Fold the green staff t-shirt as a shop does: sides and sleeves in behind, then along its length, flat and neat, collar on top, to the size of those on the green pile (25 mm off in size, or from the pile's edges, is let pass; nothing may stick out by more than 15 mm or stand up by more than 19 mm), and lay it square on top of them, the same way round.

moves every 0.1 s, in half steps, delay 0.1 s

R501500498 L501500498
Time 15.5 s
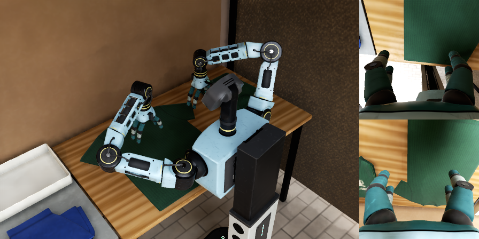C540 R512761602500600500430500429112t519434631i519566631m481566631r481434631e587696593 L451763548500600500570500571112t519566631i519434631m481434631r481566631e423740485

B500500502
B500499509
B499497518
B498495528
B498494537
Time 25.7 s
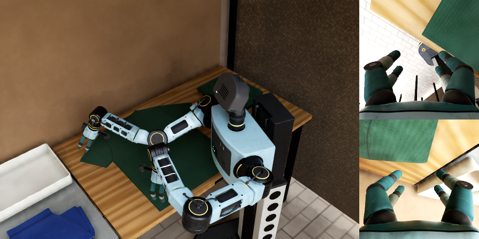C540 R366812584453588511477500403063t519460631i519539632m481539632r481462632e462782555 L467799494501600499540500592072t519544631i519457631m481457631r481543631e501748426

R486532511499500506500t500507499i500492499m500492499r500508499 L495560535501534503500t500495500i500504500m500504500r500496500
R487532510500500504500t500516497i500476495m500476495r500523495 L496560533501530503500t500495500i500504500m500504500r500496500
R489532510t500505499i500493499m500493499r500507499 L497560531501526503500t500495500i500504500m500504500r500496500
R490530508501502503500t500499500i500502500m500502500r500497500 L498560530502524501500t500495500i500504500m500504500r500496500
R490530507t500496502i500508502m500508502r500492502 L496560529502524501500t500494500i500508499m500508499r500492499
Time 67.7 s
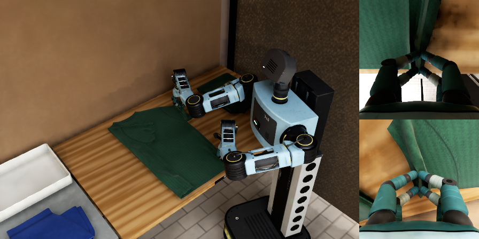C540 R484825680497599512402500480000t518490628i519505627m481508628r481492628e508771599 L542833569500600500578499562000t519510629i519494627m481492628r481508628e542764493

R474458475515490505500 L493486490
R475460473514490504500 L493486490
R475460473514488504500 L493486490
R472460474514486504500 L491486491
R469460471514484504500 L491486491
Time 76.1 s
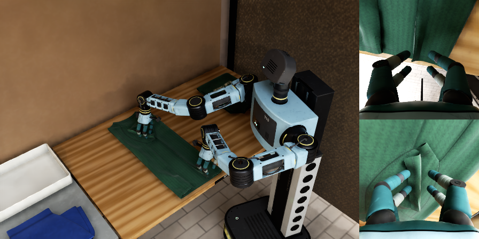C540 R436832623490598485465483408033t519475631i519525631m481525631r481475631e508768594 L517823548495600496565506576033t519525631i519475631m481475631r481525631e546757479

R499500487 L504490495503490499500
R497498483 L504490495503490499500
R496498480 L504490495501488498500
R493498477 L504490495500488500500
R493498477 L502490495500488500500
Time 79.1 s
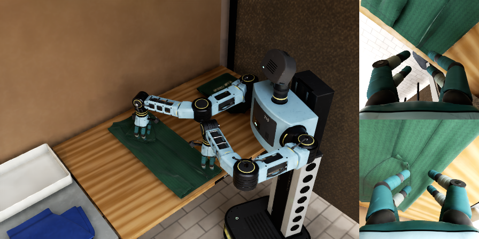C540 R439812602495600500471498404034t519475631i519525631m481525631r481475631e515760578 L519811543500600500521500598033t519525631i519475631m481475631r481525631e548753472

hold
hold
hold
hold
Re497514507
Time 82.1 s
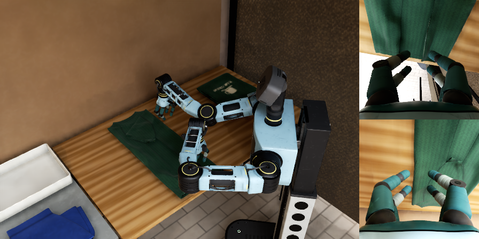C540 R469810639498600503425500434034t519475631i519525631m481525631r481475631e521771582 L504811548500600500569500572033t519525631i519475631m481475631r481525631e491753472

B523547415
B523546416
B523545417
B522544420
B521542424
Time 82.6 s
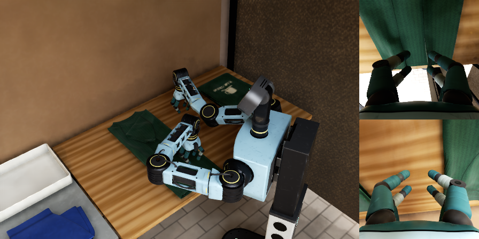C540 R492810651499600504408500460034t519475631i519525631m481525631r481475631e525771581 L497811554500600500588500548033t519525631i519475631m481475631r481525631e463753485

B519539429
B517536434
B516533439
B514530446
B512526453
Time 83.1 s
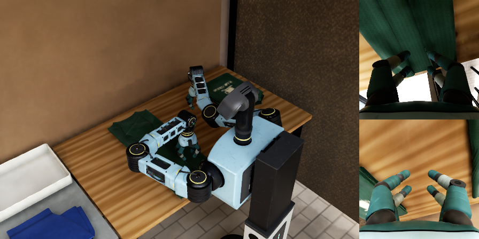C540 R512810656499600504402500483034t519475631i519525631m481525631r481475631e527771580 L494811559500600500597500526033t519525631i519475631m481475631r481525631e444753501

B510522461
B508517469
B505512478
B503508486
hold
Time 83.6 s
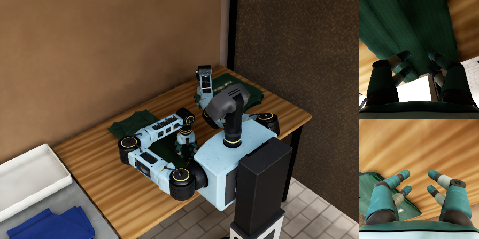C540 R520810656500600504400500493034t519475631i519525631m481525631r481475631e528771579 L493811562500600500599500516033t519525631i519475631m481475631r481525631e438753510

hold
hold
hold
hold
L500500496500498500500
R502492496504500500500 L497500488500484500500
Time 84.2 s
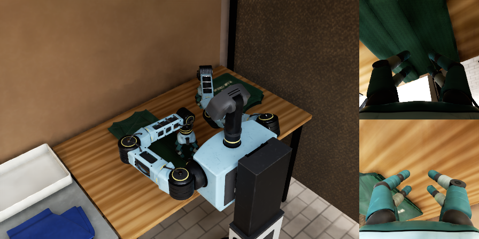C540 R521811656500600504400500493034t519475631i519525631m481525631r481475631e528771579 L493811562500600500599500516033t519525631i519475631m481475631r481525631e437753510

R503486497506498501500 L495502478500470500500
R503482497508498501500 L493504473500458500500
R502482496508498501500 L492506470500454500500
R501482498508498501500 L492506470500452500500
R503482499509498500500 L490506469500454500500
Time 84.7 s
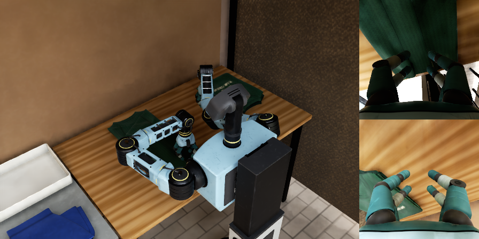C540 R521808656499600508400500492034t519475631i519525631m481525631r481475631e526771577 L492811558500600500592500539033t519525631i519475631m481475631r481525631e434754506

R503480499509498500500 L491504467500454500500
R503480497511498500500 L492504468500454500500
R503480497510498502500 L492504468500452500500
R503482497508498501500 L492506470498452499500
R503482499508498501500 L492506470497454501500
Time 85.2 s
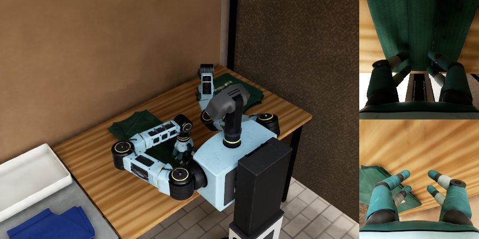C540 R521804657498599515400500491034t519475631i519525631m481525631r481475631e525771574 L490813551500600501573499568033t519525631i519475631m481475631r481525631e431755501

R503482499509498500500e500508496 L492506470497454501500
R503480499509500500500e502514495 L492504468500454500500
R505480498509500500500e503516497 L492504470500454500500
R503482497508498501500e503514497 L492504468500454500500
R504482500510498502500e503514497 L492506470500454500500
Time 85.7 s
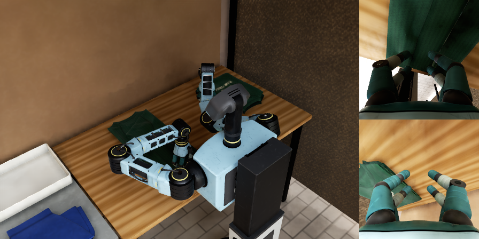C540 R522800657498598521401500490034t519475631i519525631m481525631r481475631e524774573 L488814545500600501546499589033t519525631i519475631m481475631r481525631e428756497

R503482499510498502500e504514500 L492506470500452500500
R504482500510498502500e504514500 L492506470498452499500
R503482499508498501500e505514498 L492504468498454499500
R503482497509498500500e504512500 L494504469497454501500
R503480499509498500500e506512501 L493504471499454502500
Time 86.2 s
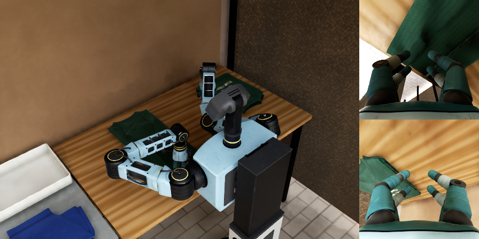C540 R522797657496596528401499488034t519475631i519525631m481525631r481475631e525777572 L486815539501600500513500599033t519525631i519475631m481475631r481525631e426756491

R503482497508498501500e506514501 L492506470499454502500
R504482500508498501500e508514501 L492506470500454500500
R503482499508498501500e506514501 L492506468500454500500
R504482500509498500500e506512501 L492506470500452500500
R505482498508498501500e506512501 L492506470500452500500
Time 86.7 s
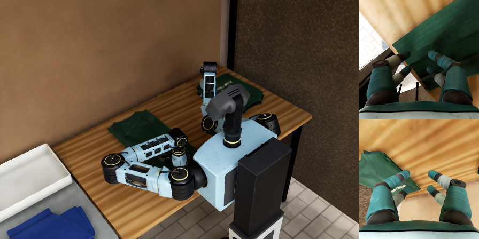C540 R522793657495594534401500487034t519475631i519525631m481525631r481475631e526779572 L484816533500600501478499598033t519525631i519475631m481475631r481525631e423757486

R504482500510498502500e504510500 L493504471498454499500
R503482499510498502500 L494504469498454499500
R503482499510498502500 L494504469498454499500
R503482497508498501500 L492506470500456500500
L494504480499468502500
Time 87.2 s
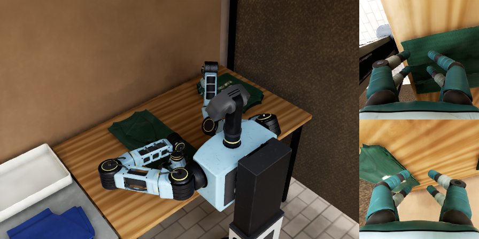C540 R523789658493591541401500485034t519475631i519525631m481525631r481475631e527781571 L482818526500600500443500582033t519525631i519475631m481475631r481525631e422759479

R503494499503500499500
hold
hold
R503498499
hold
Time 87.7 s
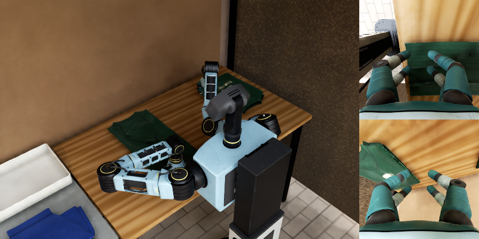C540 R523788658494591542401500485034t519475631i519525631m481525631r481475631e527781571 L482818525500600500437500578033t519525631i519475631m481475631r481525631e421759479

hold
hold
R503500499 L503500499
R504500500
hold
L503498499
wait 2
R503498499
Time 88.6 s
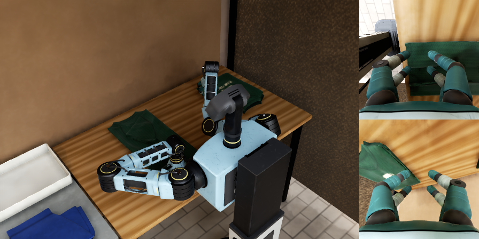C540 R524788658494591542401500485034t519475631i519525631m481525631r481475631e527781571 L482818525500600500437500578033t519525631i519475631m481475631r481525631e421759479

R512496503502502495500
R527494508505508485500
R548488515510514472500e519514515
R569482522514520458500e529522524 L503500499
R589470527521526444500e538528528
R603456529525532430500e548532535
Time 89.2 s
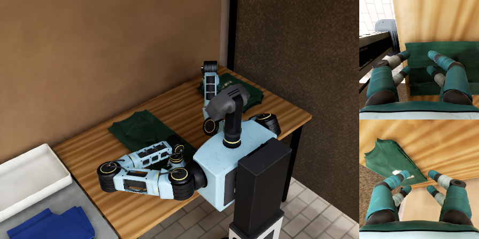C540 R535785662518586548403523496034t519475631i519525631m481525631r481475631e531784575 L482818525500600500437500578033t519525631i519475631m481475631r481525631e421759479

R611438526532536414500e560538538
R612416519541538400500e572542539
R598396507550540384500e584546538
R569380492558538370500e596546536
R527372475567532359500e608546533
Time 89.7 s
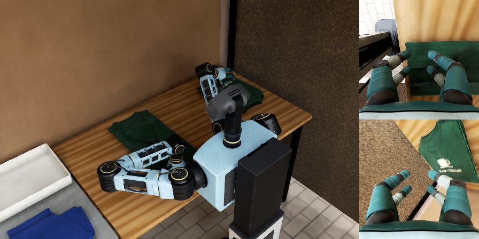C540 R557766665579531553446577535034t519475631i519525631m481525631r481475631e546793583 L482818525500600500437500578033t519525631i519475631m481475631r481525631e421759479

R473380462578522355500e615538532
R420404449591504361500e620526532
R383440439600480370500e621510534
R359480419613452371500e627494535
R353508393621426366500e626480532
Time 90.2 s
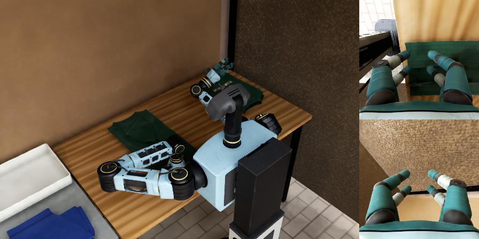C540 R545745656564433537514557581034t519475631i519525631m481525631r481475631e570798590 L482818525500600500437500578033t519525631i519475631m481475631r481525631e421759479

R360532367622408364500e617470528
R373554349611400364500e599464523
R380568328602408366500e577456524
R382562289613432384500
R391540234641454425500
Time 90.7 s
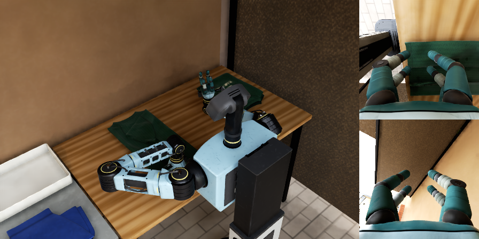C540 R514752625473408471467481592034t519475631i519525631m481525631r481475631e590791595 L482818525500600500437500578033t519525631i519475631m481475631r481525631e421759479

R422532195670466478500e484408550
R466550200685462522500e473392551
R513584245687454551500e472382547
R547612313677444564500e479380537
R563626384664434569500e486384527
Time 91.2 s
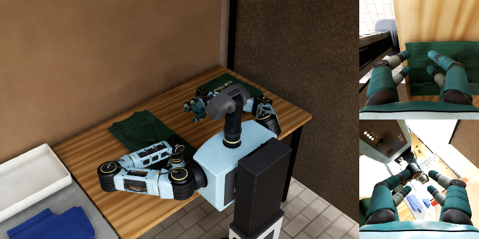C540 R504766564485498401454412508034t519475631i519525631m481525631r481475631e586771604 L482818525500600500437500578033t519525631i519475631m481475631r481525631e422759479

R564622445650428567500e488394517
R559608491634422562500e493404510
R549586522618422555500e501408503
R541564540602424546500e505416498
R531544549588432537500e507428494
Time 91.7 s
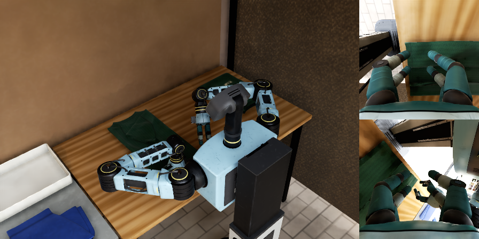C540 R516792558507583445517445418034t519475631i519525631m481525631r481475631e586751606 L482818525500600500437500578033t519525631i519475631m481475631r481525631e422759479

R523526547575438529500e505442494
R516514542563448522500e505452494
R511506534548458515500e505462494
R507502523535470509500
R505500513522482505500
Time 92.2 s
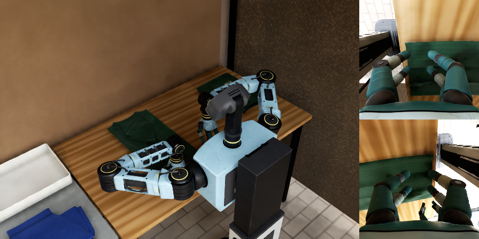C540 R520798569501600495559496420034t519475631i519525631m481525631r481475631e588741605 L482818525500600500437500578033t519525631i519475631m481475631r481525631e422759479

hold
hold
hold
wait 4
R499500497
hold
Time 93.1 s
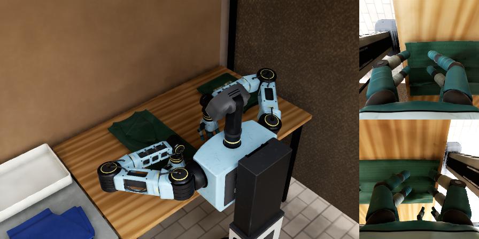C540 R520798570500600500562500422034t519475631i519525631m481525631r481475631e588740604 L482818525500600500437500578033t519525631i519475631m481475631r481525631e421759479

hold
hold
R502502496 L501500498r500499500
R507522485 L502506496
R510544474t500501500i500499500m500498500r500501500 L505512494t500499500i500501500m500501500r500498500
R511560466m500499500 L506516492r500499500
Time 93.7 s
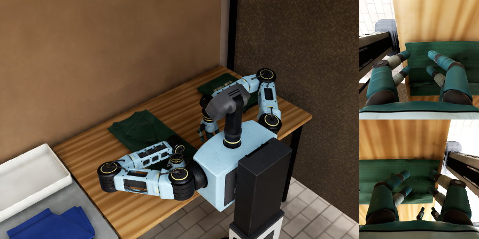C540 R521801568500600500562500422034t519475631i519525631m481525631r481475631e587741605 L482819525500600500437500578033t519525631i519475631m481475631r481524631e422759479

R513564462 L506516492r500499500
R512562464i500499500 L506518492
R512560464t500501500m500499500 L506518492t500499500i500501500m500501500r500498500
R512556468i500499500r500501500e482520505 L507518494r500499500
R511554470e482518505 L505516494
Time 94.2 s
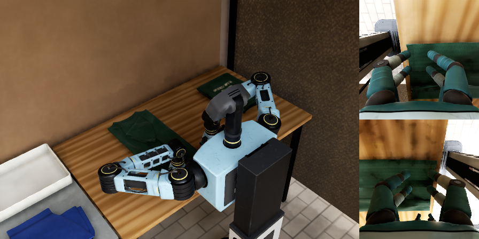C540 R523815560500600500562500422031t519476631i519524631m481524631r481476631e583747606 L483823523500600500437500578031t519523631i519476631m481477631r481523631e422761479

R510550474i500499500 L505516494
R509546475t500501500m500499500 L504516495t500499500i500501500r500499500
R507542479i500499500r500501500 L504518495m500501500r500500501
R506538481 L504518495r500499500
R504534486499498502500t500504499i500494499m500494499r500506499 L504518495501502498500
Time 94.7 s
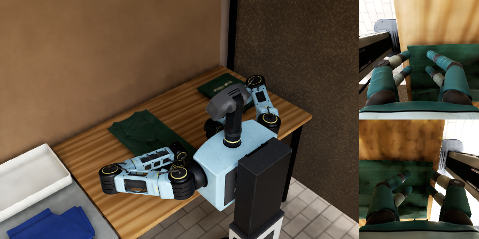C540 R525825556500600500562500422029t519477631i519523631m481523631r481477631e578751606 L484827522500600500437500578029t519522631i519477631m481477631r481522631e422763479

R505532489t500501500i500499500m500499500r500501500 L502518496
R502528495 L501518498
R502526496 L501516498
R501524498t500499500 L501516498
R501522498 L501516498
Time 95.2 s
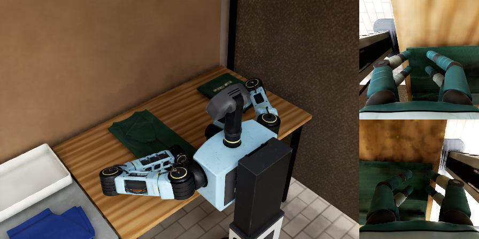C540 R525831555500600500563500422026t519479631i519521631m481521631r481479631e577755606 L484831522500600500438500579028t519522631i519478631m481478631r481522631e422765479

R503520499m500501500 L501518498
R503516499 L501518498
R501514498 L503516499
R501510498 L503516499
R501506498 Lr500501500
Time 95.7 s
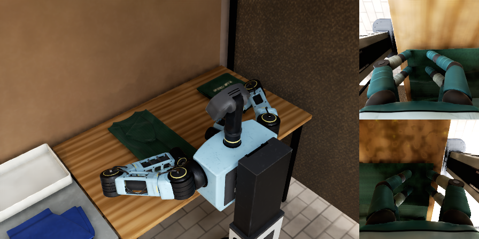C540 R525835555500600500563500422027t519478631i519522631m481522631r481479631e577757606 L484834522500600500438500579028t519522631i519478631m481478631r481522631e423767479

L501506498
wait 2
Ri500501501r500499501
R500502500 L498502499
R499504502i500502501 L497502501
R496504505t500503499i500496499m500496499r500504499 L497504503t500497499i500504499m500503499r500497499
R495504506t500507498i500489496m500489497r500512496 L496504505t500492498i500511497m500511497r500489497
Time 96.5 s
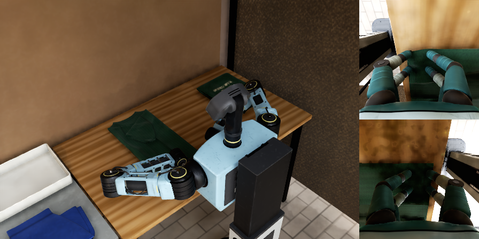C540 R525835555500600500563500422025t519480630i519521631m481521630r481480631e577757606 L484835523500600500438500579026t519521631i519479631m481479630r481520630e423767479

R495504506t500513496i500479492m500479493r500521492 L496502505t500486495i500522492m500521492r500480493
R495502506t500518493i500472487m500472487r500528487 L496502505t500480491i500530485m500530485r500471486
R496502505t500519492i500473486m500473486r500527486 L496500505t500481491i500528485m500528485r500471485
R497500503t500513495i500483492m500481490r500519490 L498500505t500488496i500516492m500519491r500481491
R498500504t500512496i500484493m500482492r500518492 L498498505t500489496i500515493m500517492r500483492
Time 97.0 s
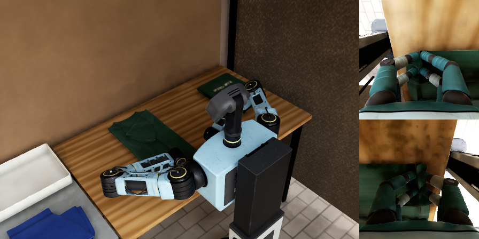C540 R524835556500600500563500422001t519489628i519507626m481509627r481492627e577757606 L483835524500600500438500579000t519510627i519494626m481491627r481508627e423767479

R498500505t500511496i500485493m500483492r500516492 L496500505t500490496i500514493m500517492r500484492
R495500506t500515493i500480489m500478488r500522488 L496500505t500487494i500519490m500521489r500480489
R495502506t500515493i500481489m500479488r500521488 L496500505t500488495i500518491m500520490r500481490
R495502506t500519491i500475485m500473484r500527484 L496500505t500482491i500525484m500527483r500473483
R495502506t500519490i500474484m500472483r500527483 L496500505i500526483m500528482r500472482
